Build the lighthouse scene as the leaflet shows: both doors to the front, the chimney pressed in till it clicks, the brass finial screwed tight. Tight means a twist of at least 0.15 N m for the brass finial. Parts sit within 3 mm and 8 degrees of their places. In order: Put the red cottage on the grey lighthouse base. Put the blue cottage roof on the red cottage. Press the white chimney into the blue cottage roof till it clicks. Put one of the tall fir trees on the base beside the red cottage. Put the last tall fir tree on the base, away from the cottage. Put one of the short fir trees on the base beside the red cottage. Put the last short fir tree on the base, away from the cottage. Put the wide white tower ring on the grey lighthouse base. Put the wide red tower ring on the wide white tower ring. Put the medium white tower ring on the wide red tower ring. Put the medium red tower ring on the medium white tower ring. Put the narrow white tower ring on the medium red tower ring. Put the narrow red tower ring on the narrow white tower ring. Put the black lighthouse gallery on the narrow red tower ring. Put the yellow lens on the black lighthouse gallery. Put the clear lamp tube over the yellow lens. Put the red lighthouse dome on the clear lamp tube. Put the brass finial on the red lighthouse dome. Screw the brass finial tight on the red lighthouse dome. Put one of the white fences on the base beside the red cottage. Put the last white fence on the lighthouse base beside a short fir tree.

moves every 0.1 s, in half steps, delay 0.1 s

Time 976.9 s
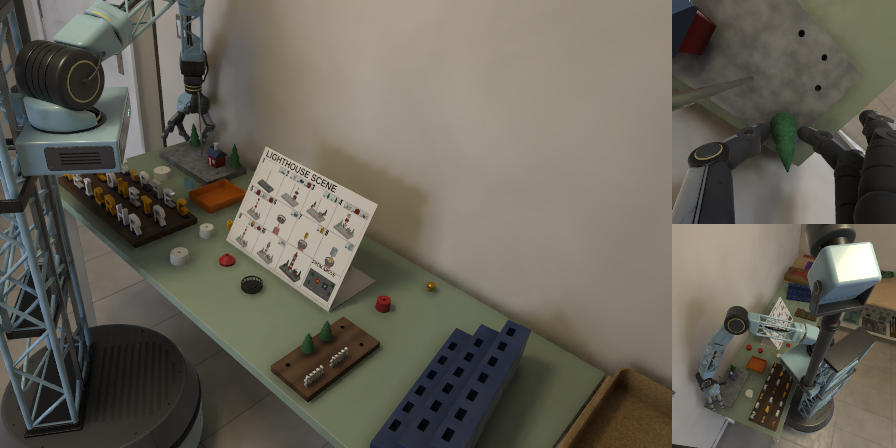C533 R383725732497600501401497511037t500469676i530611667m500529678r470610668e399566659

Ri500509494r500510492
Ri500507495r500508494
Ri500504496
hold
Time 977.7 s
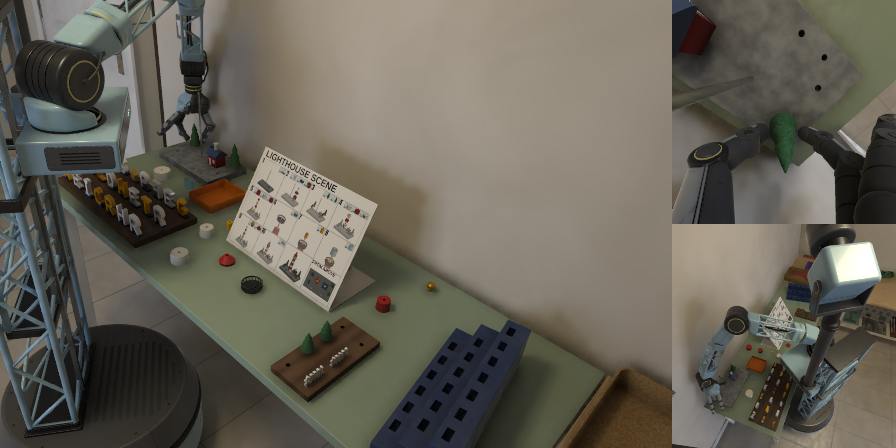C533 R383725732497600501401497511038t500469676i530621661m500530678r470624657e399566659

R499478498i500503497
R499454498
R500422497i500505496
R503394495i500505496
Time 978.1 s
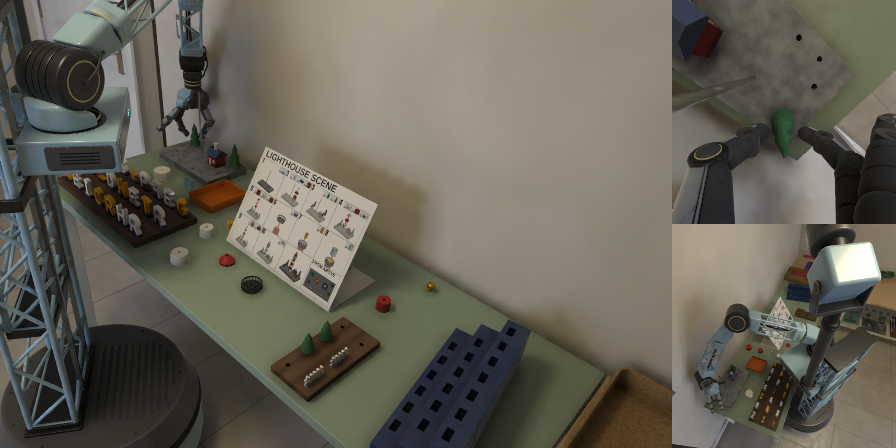C533 R383716732497600501401497511038t500469676i530620661m500530678r470624657e399559656

R511374491
R518366484
R523366472
R529370457
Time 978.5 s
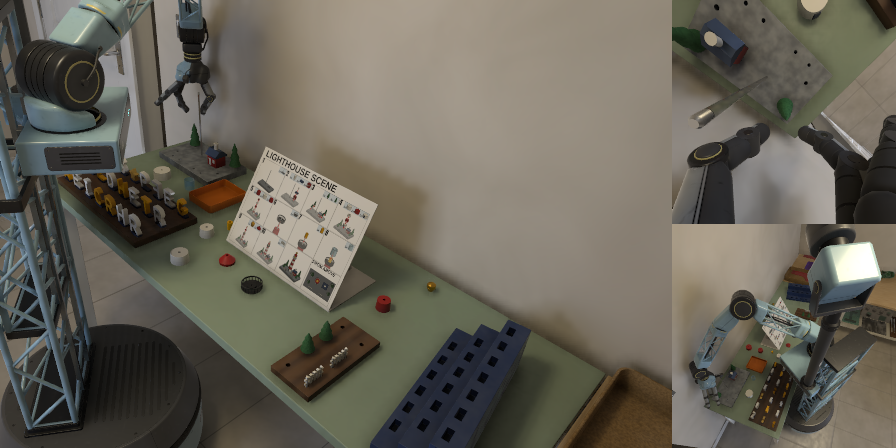C533 R386689729497600502401497511038t500469676i530625657m500530678r470624657e401540644

R539380438
R551398421
R561426402498502501500
R563454390
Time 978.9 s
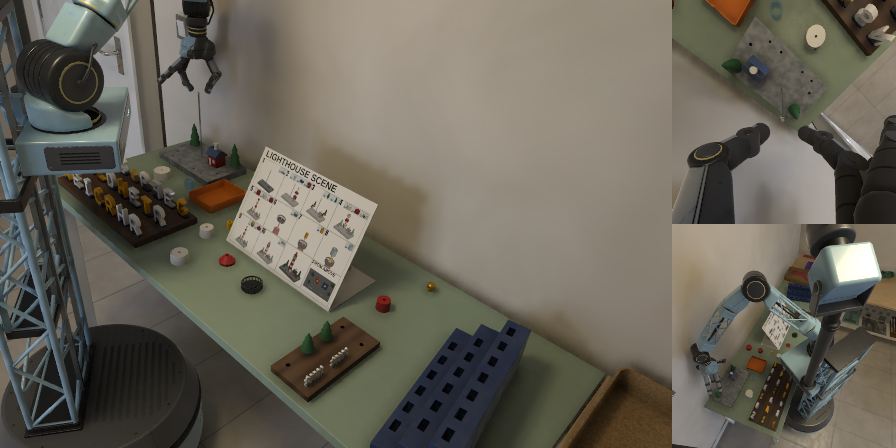C533 R396667713497600502401497511038t500469676i530625657m500530678r470624657e405522625

R564476378
R563492371498502501500
R558504368498504501500
R553508369498504501500
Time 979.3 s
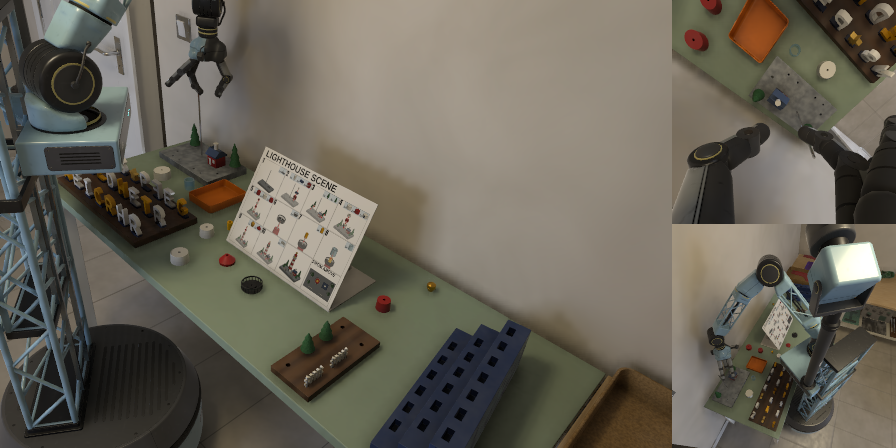C533 R410665687497600503401497513038t500469676i530625657m500530678r470624657e409511606

R549512367497504500500
R548514366497506500500e501470433
R546520367497506500500e502476438
R546522367498506501500e509482440
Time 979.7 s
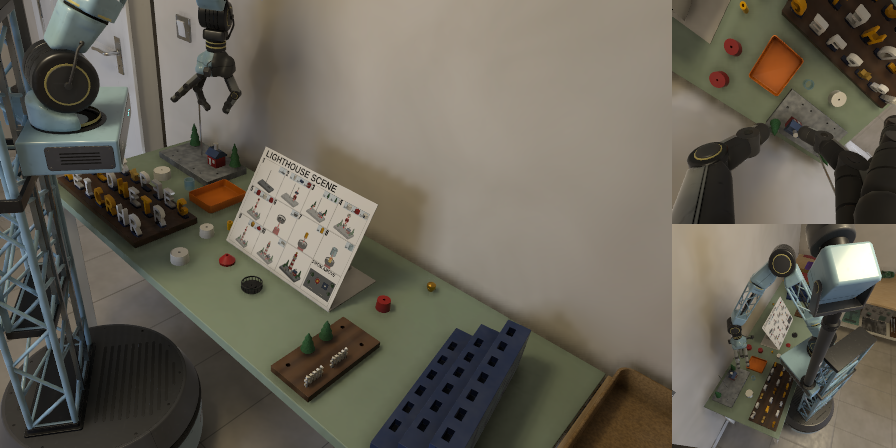C533 R420668660497600502401497516038t500469676i530625657m500530678r470624657e410505591

R549524367498506501500e511486440
R551522366497506500500e513490439
R553522369497504500500e517494437
R557522371497504500500
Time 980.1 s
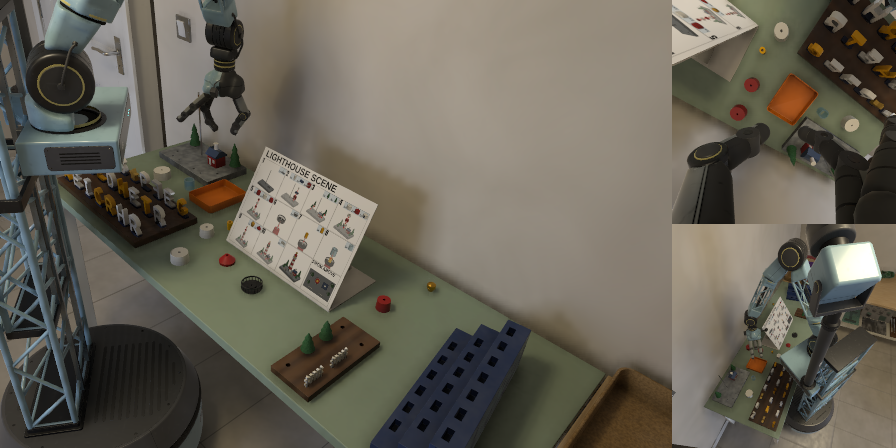C533 R431673632497600502402496520038t500469676i530625657m500530678r470624657e413503577

R560522374
R560520374500504500500
R559522375
R556524375499502498500
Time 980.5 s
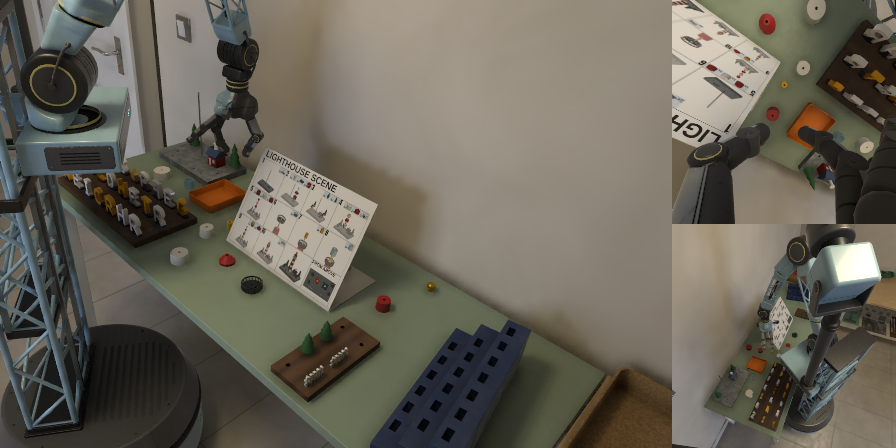C533 R444677605496600502403496522038t500469676i530625657m500530678r470624657e420504562

R560524377497502500500
R566522377
R569524374499502498500
R567526376499504498500
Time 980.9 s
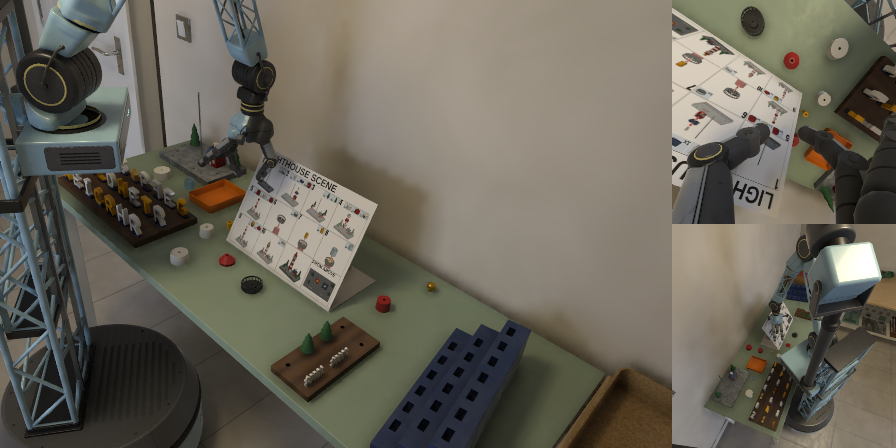C533 R458682579496600502403496523038t500469676i530625657m500530678r470624657e426508546

R564528378e528526431
R564528378
R565528380499502498500
R567528381
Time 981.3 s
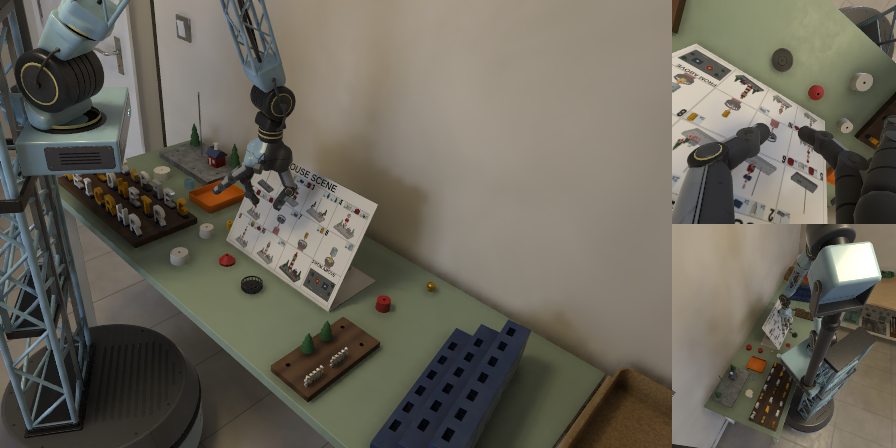C533 R472688554496600502403496525038t500469676i530625657m500530678r470624657e432514529

R571528383499502498500
R572530382
R572530385499502498500
R571530386
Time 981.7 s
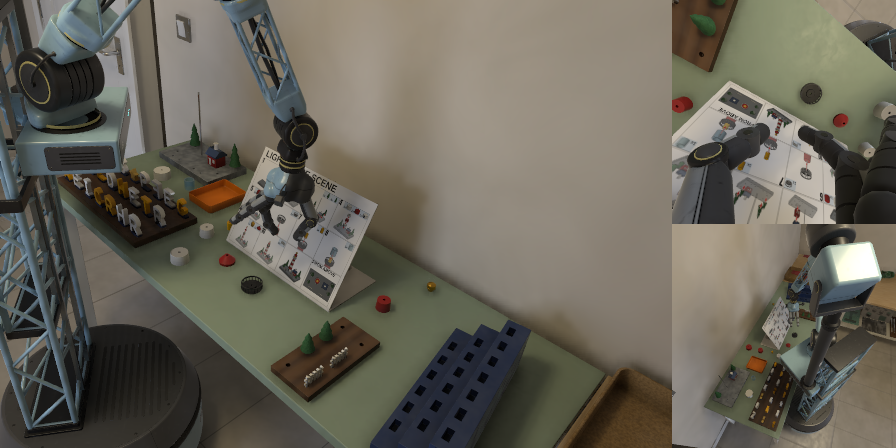C533 R487695529496600502403495526038t500469676i530625657m500530678r470624657e437525510

R569532384497502497500
R568534383497502497500
R566536384499502498500
R565540388499502498500e517566443
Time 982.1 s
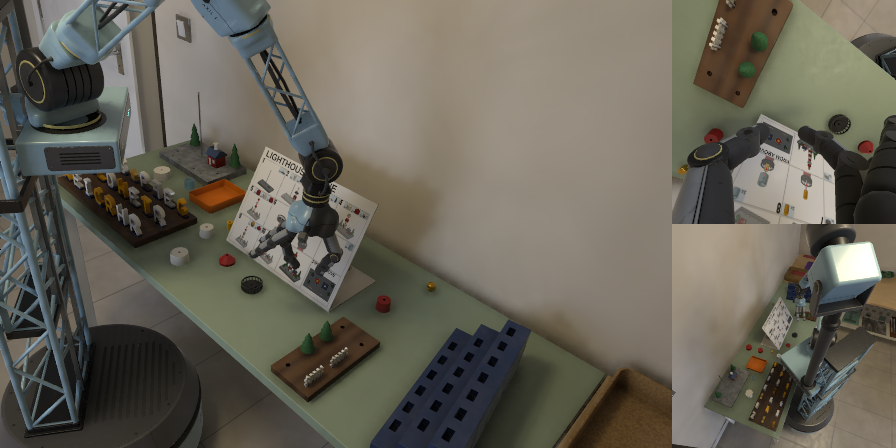C533 R500701508496600502404496526038t500469676i530625657m500530678r470624657e439534498

R557546403e520564456
R544548425499502498500
R526544454
R510536478
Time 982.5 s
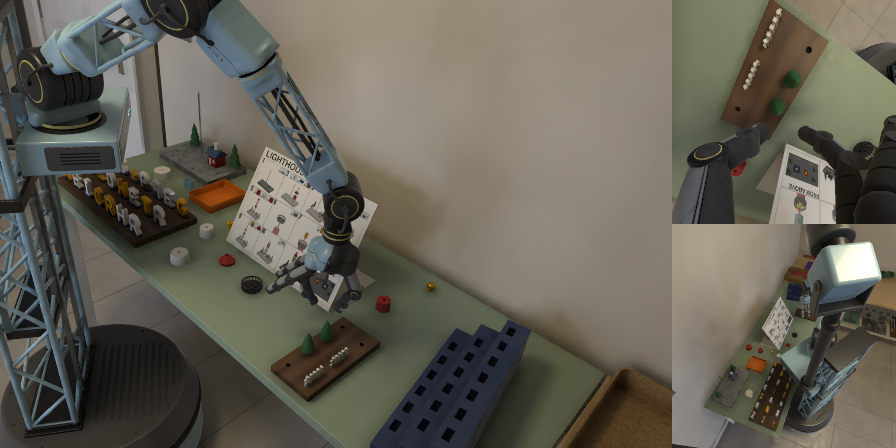C533 R511712488496600502404495528038t500469676i530625657m500530678r470624657e444551485

R505520496497500497500
R501506502
hold
hold
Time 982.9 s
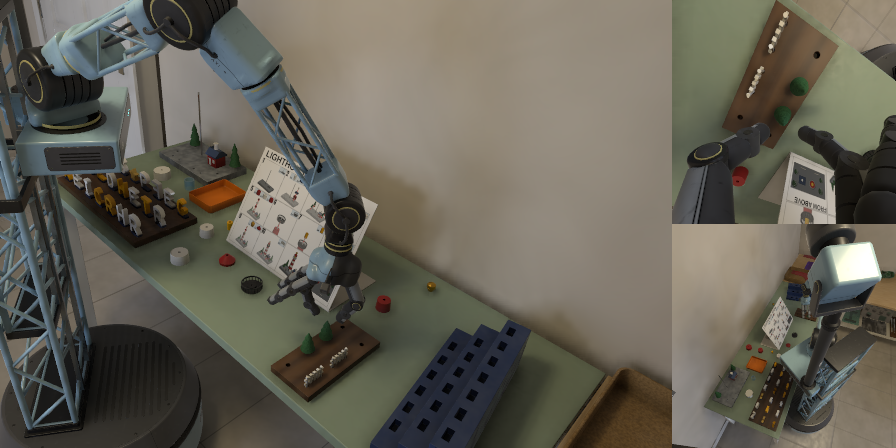C533 R512714488497600501404496528038t500469676i530625657m500530678r470624657e445552485

hold
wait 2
R500500503
hold
hold
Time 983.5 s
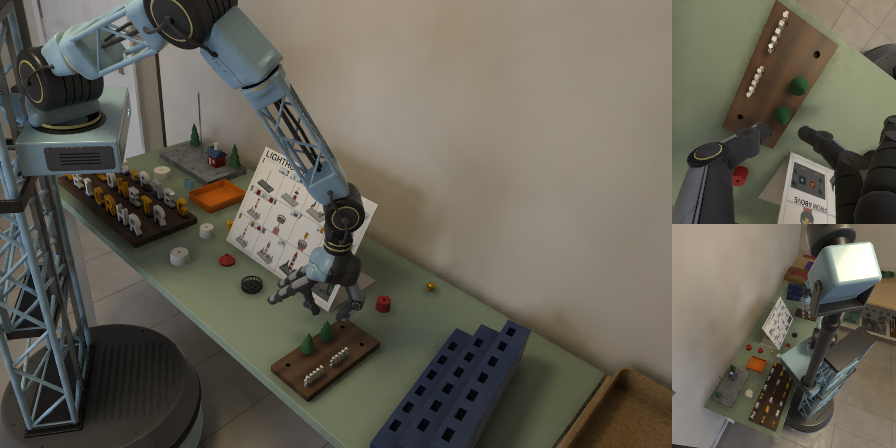C533 R512714488497600501404497528038t500469676i530625657m500530678r470624657e445552486

hold
R499518498
R496538498
R496550498
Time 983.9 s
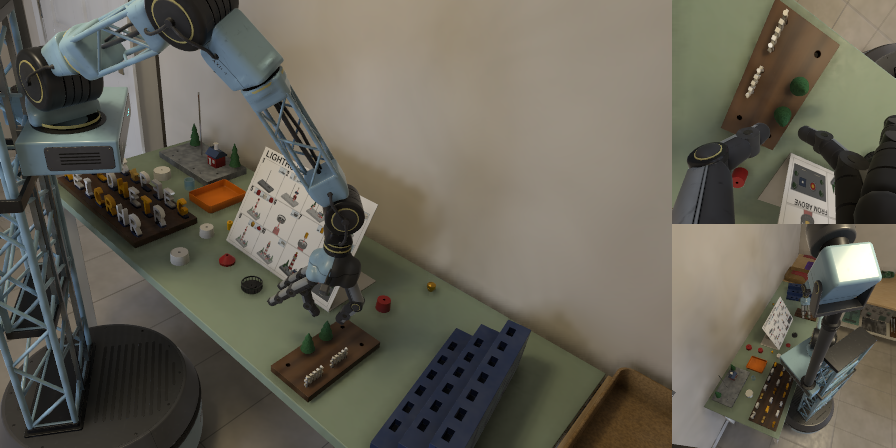C533 R512718488497600501404497528038t500469676i530625657m500530678r470624657e446555485

R499550498
R502542499
R503534500t500501500m500498500
R501520502t500504500m500495500
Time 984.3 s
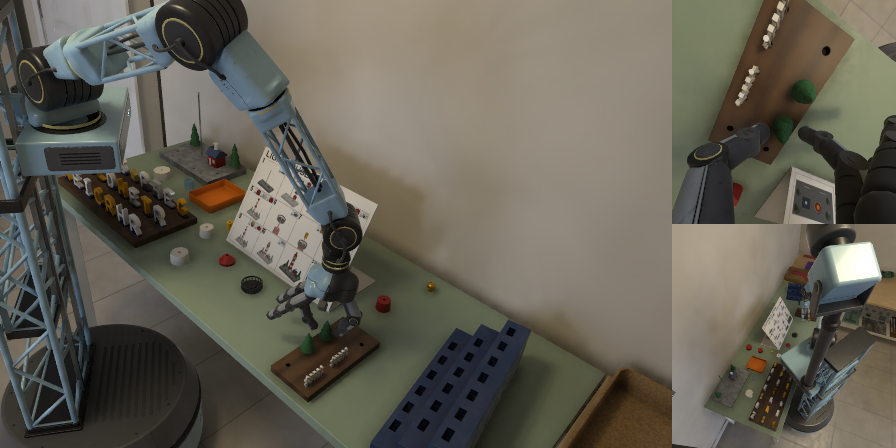C533 R512726488497600501404496528038t500469676i530625657m500530678r470624657e449561485

R498510501m500495500
Rt500504500m500495500
Rt500504500m500495500
Rt500504500m500495500
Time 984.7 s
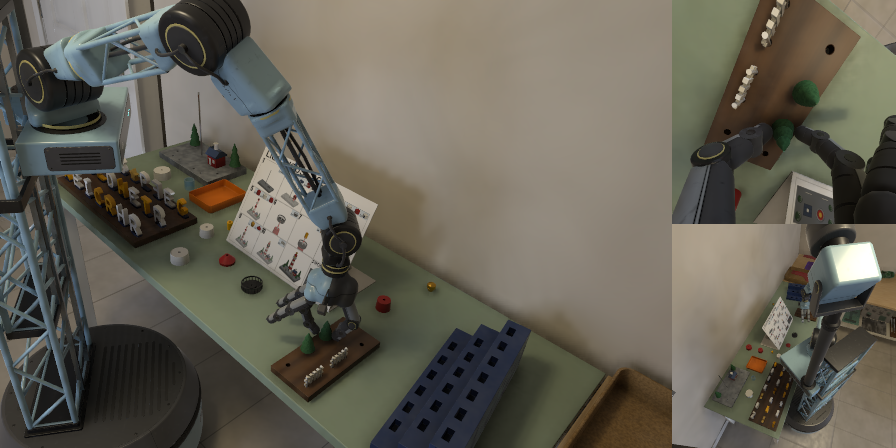C533 R512729488497600501404497528028t500473676i530625657m500524678r470624657e450563485

Rt500504500m500495500
Rt500499500m500499499
Rt500502499i500498502m500495498
R500496500t500505498i500494505m500491496r500495504
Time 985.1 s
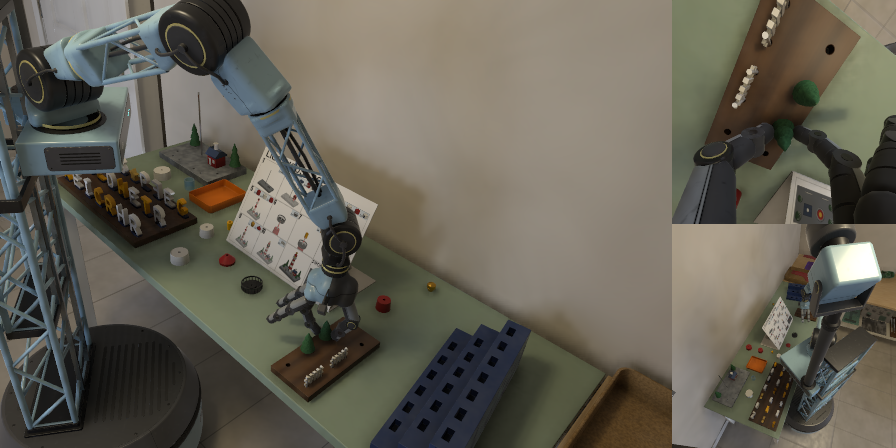C533 R512728488497600501404497528024t500474676i530625657m500521678r470624657e450563485

R500482500i500493506m500492497r500493506
R498464504i500493506m500493498r500493506
R484448522i500492506r500492506
R466442546i500492506r500492506
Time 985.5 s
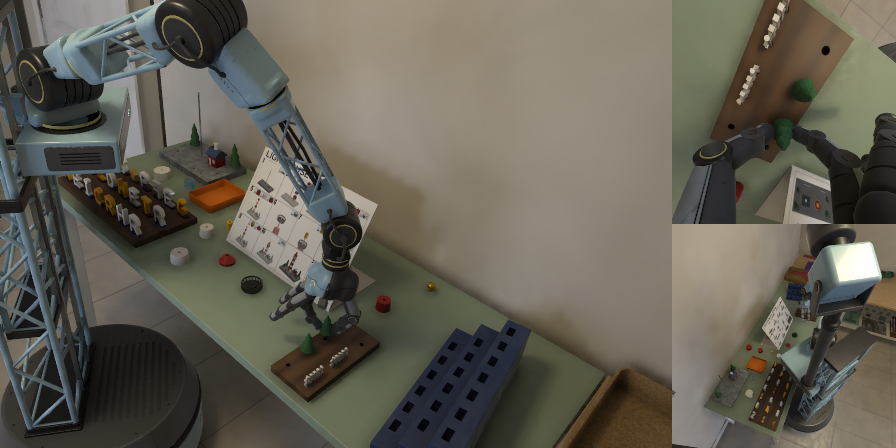C533 R511722489497600501404497528021t500475675i530617664m500519677r470617664e448557486

R447448573500498500500i500492506r500492506
R434462592500496500500t500505499i500492505r500492505
R428472600500496503500r500493505
R427476605500496503500
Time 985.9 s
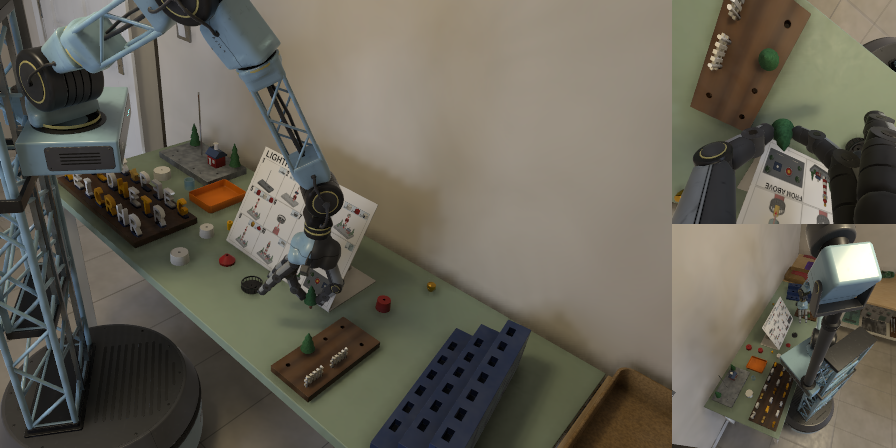C533 R500714504498600501404498526021t500475675i530607670m500520677r470608670e445545494

R426480607501496502500i500495503r500496502
R424484608501496502500t500505498i500494503m500493498r500501499
R424486605500496503500e507458594
R426488604500494503500r500499501e508462601
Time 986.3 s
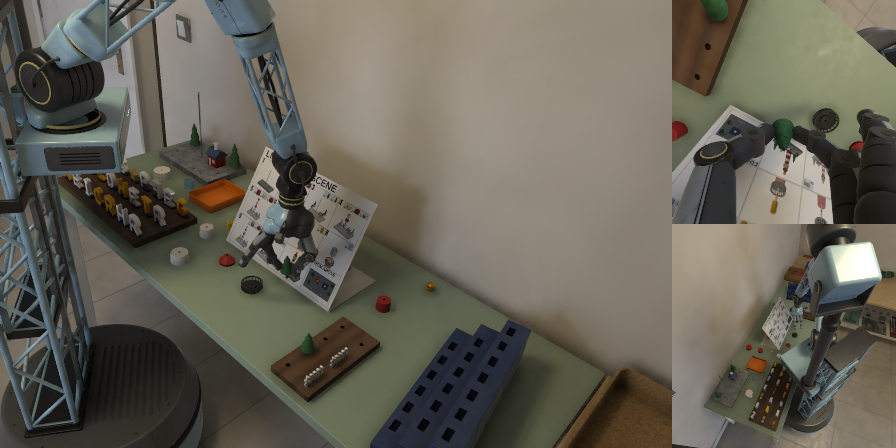C533 R481709529497600500403497523021t500476675i530600674m500520678r470606671e446531516

R427488605501494502500t500505499i500497501r500496502
R430488603501492502500i500496501r500497501
R435488599500492503500i500496502r500501499
R438488596498490501500r500498501
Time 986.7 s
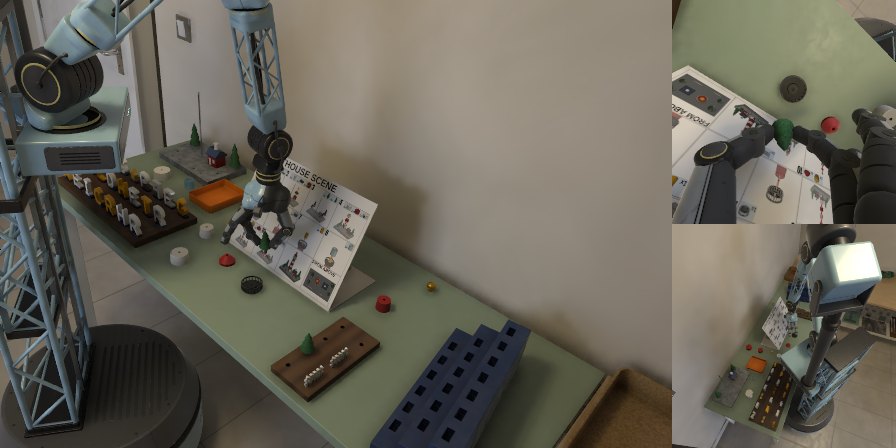C533 R466707550497600500402497518021t500476675i530596676m500520678r470603673e446525538

R437490589500490500500r500495502
R440492584501492502500r500496502
R440494581501494502500r500497501
R442494579501494502500r500496501
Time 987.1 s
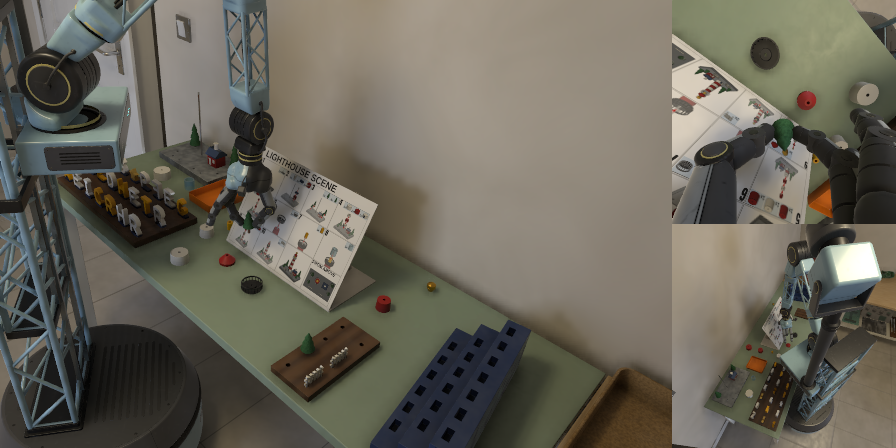C533 R453705568497600500401497512021t500476676i530595677m500520678r470599675e443521559

R440494584501494502500
R442494582501494502500
R441494585501494502500
R443492587500494500500
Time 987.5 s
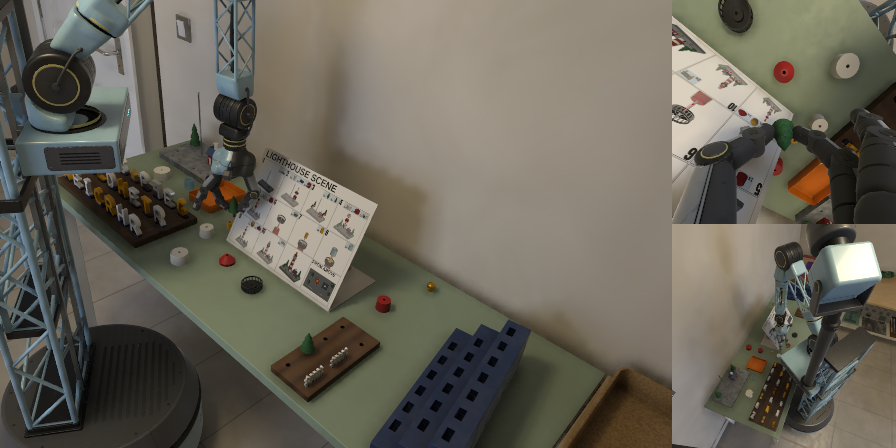C533 R441704585497600501400497508021t500476676i530595677m500520678r470595676e436519579

R440492589500494500500
R441492594501494502500
R446498600501494502500
R454504612501492502500
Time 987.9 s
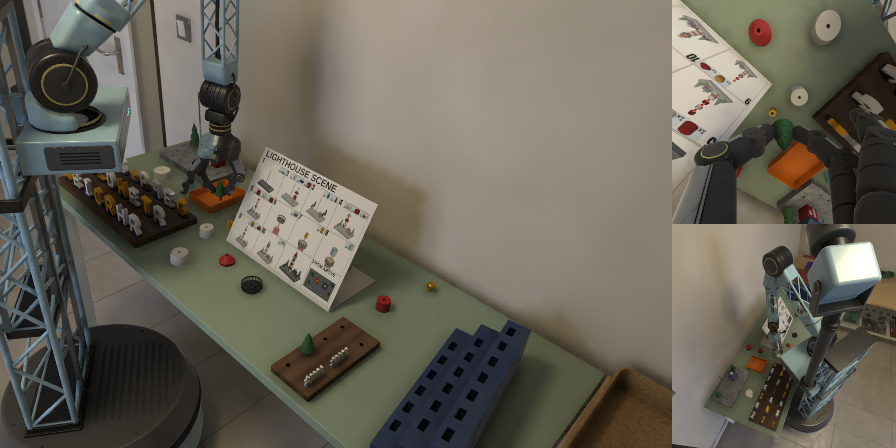C533 R428702605497600501400497504021t500476676i530595677m500520678r470595676e426518597

R461512623500492500500
R471516628500494500500
R478516630501494502500
R481514628501494502500
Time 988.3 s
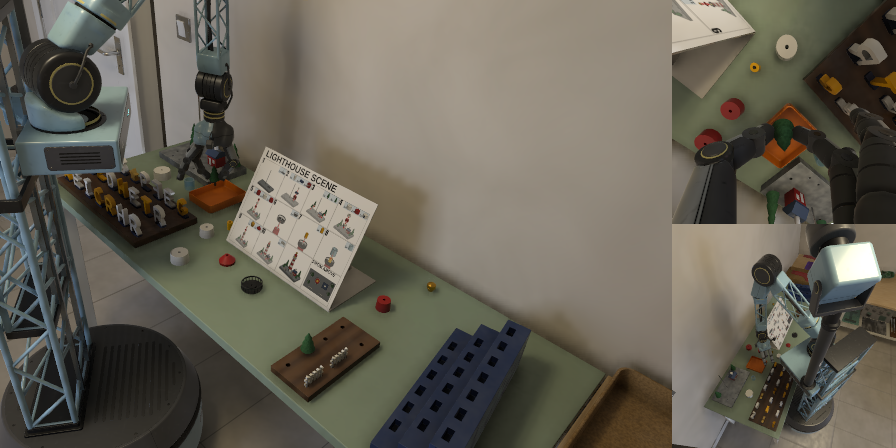C533 R421706631496600500400496499021t500476676i530595677m500520678r470595676e419522613

R484514628
R482518629502496499500
R484524628502494499500
R485530624
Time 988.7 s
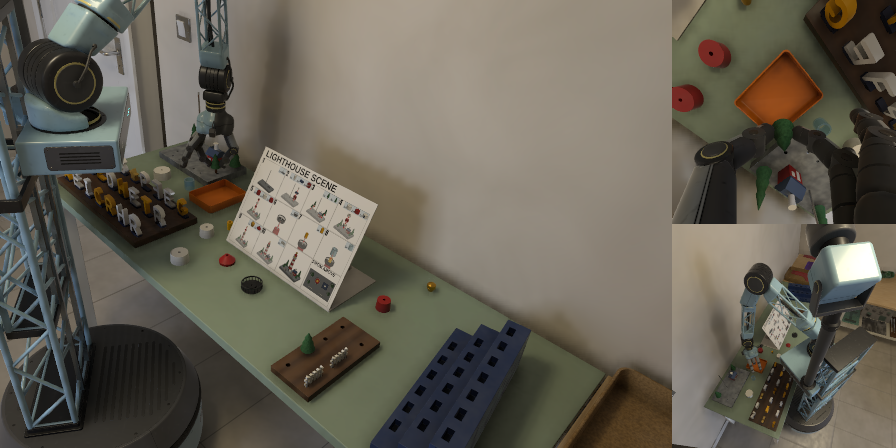C533 R417709658496600500400496496021t500476676i530595677m500520678r470595676e416529625

R486534612501496502500e486550563
R487538596e484550558
R489540567502498499500e491546548
R495538536e498538534
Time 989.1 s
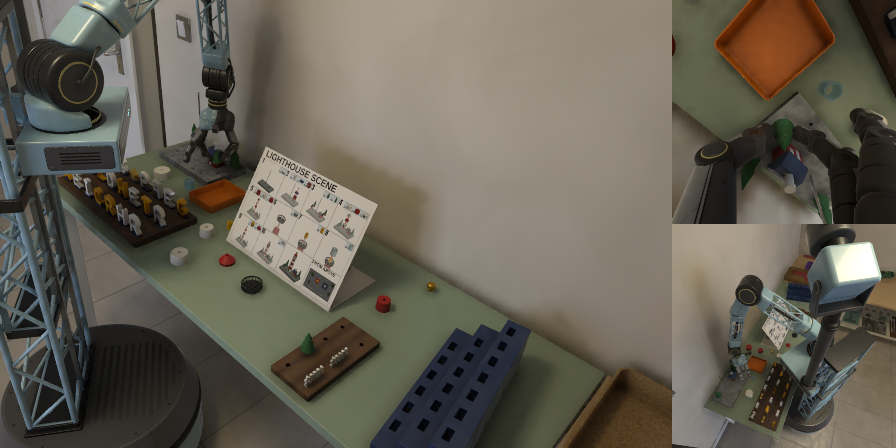C533 R414717679496600499400496494021t500476676i530595677m500520678r470595676e413540637

R499526514e499524520
R500512503e498510507
Re498500501
hold
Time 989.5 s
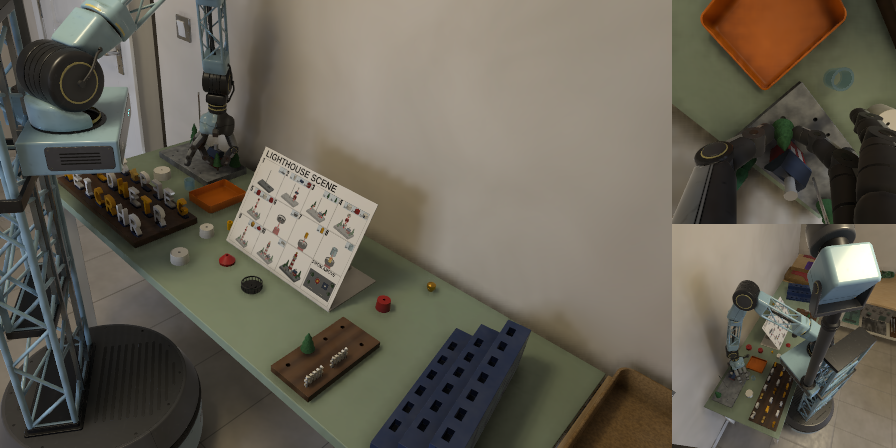C533 R414721681496600500400496494021t500476676i530595677m500520678r470595676e413544640

hold
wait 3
R500500497
hold
R502500499
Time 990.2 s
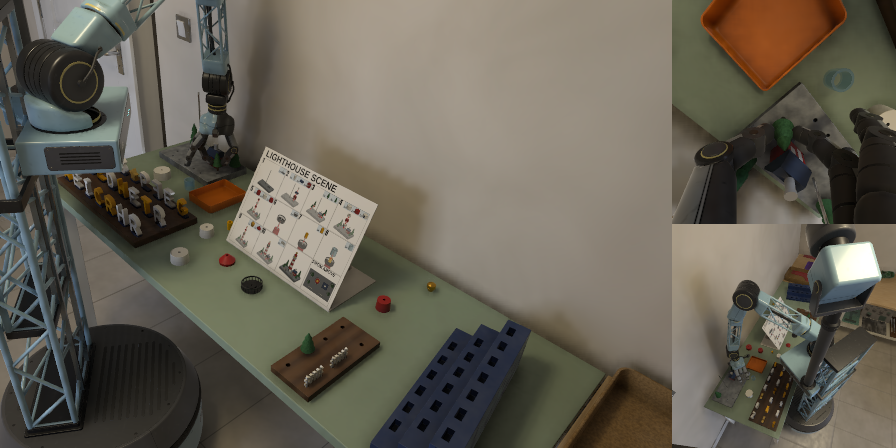C533 R414721680496600500400496494021t500476676i530595677m500520678r470595676e413543640

hold
hold
R499508498
R499516498
R499520498
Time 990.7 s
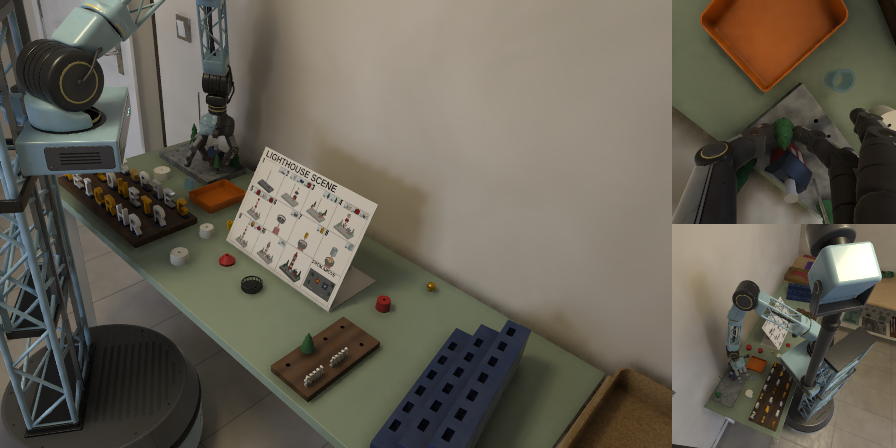C533 R414723680496600500400496494021t500476676i530595677m500520678r470595676e413545640

R499518498
R499518498
R500516500
R500510500
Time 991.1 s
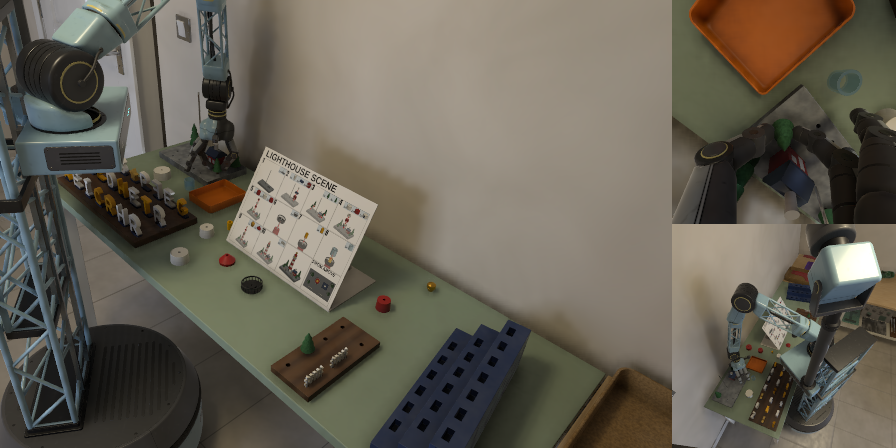C533 R414727680496600500400496494021t500476676i530595677m500520678r470595676e414548642

hold
hold
hold
Rt500504499m500495499
R500502500500502500500t500501500m500498500
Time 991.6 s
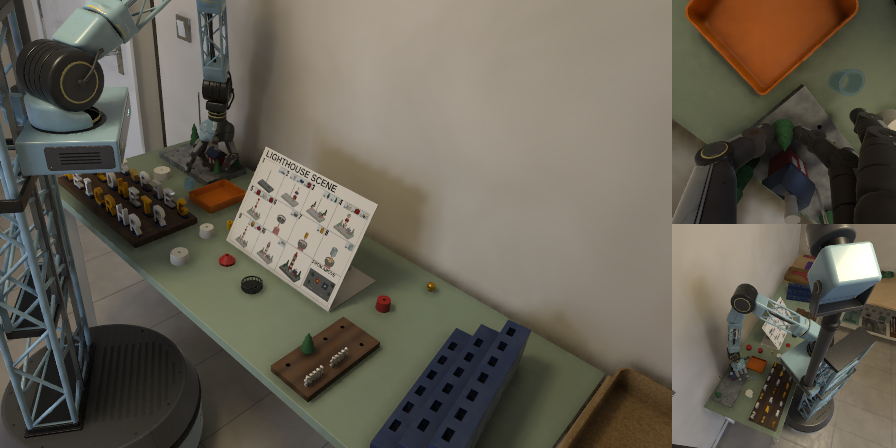C533 R414727680496600500400496494021t500476675i530595677m500520678r470595676e414548643

Rt500499500m500501500
R500500500500498500500
Rt500499500m500501500
Rt500498500m500501500
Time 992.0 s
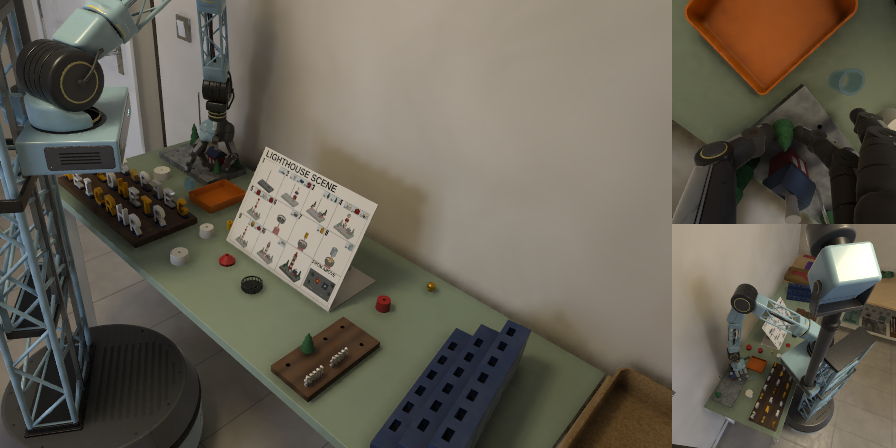C533 R414727680496600500400496493023t500475676i530595677m500522678r470595676e414548643

Rt500496500i500502499m500503500r500502499
Rt500495500m500505500
Rt500497500i500507497r500507497
Rt500499500i500517490r500517491
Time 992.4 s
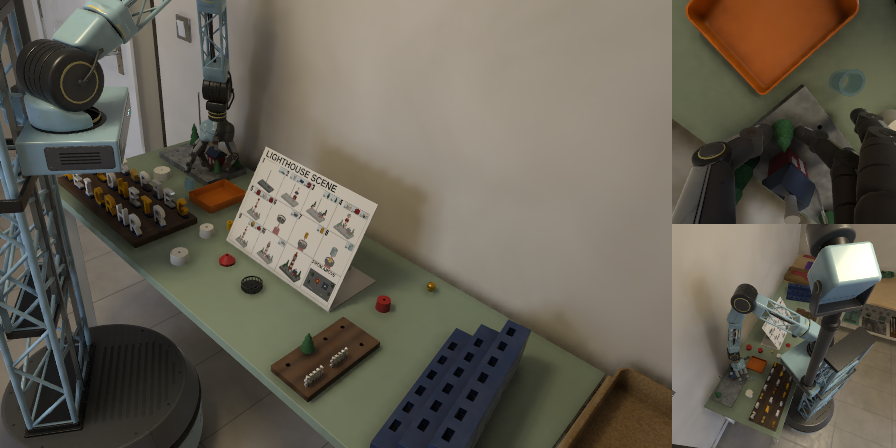C533 R414727680496600500400496493031t500471676i530596676m500525678r470596675e414548643

R500496497i500517490r500520488
R500478494i500516490r500519487
R500456484500502500500t500498500i500514489m500502500r500513491
R502442453500504500500i500510492m500503500r500508494
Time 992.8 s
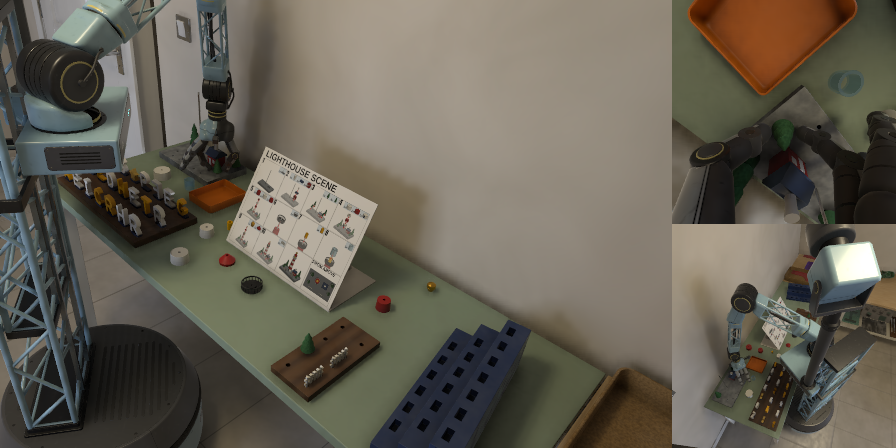C533 R414725680496600500400496493033t500471676i530614666m500527678r470615664e414547642

R506440421500506500500i500507494r500504496
R510448396498510501500r500502498
R510456383498512501500
R513464378498512501500i500501499
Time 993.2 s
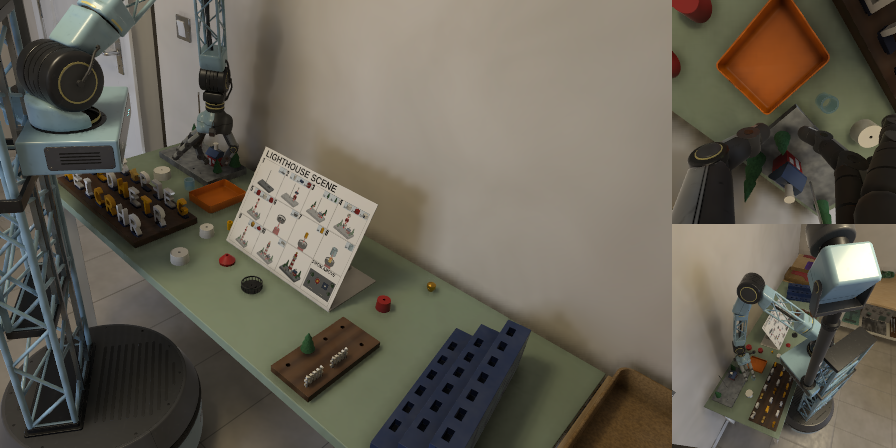C533 R415712662496600500400496499037t500469676i530624658m500529678r470624657e414531628

R513468375498510501500
R518470374498512501500
R522474375498512501500
R526476374497512500500
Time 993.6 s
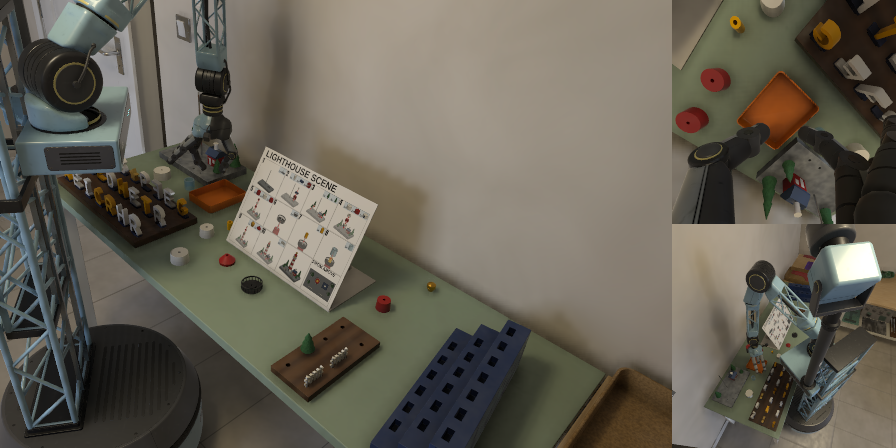C533 R419706636496600501400496508038t500469676i530624657m500530678r470625657e418522613

R533478373497512500500
R537480378498514501500
R541484380498514501500
R545490390500512500500
